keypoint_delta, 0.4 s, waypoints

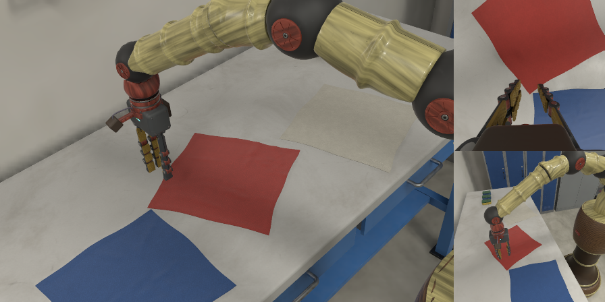R -218 769 895, 1 100 0, 64 0 -77, 40. Camera 868, -5 63 77, 100 8 0

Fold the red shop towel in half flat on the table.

R489504495499500502495501499
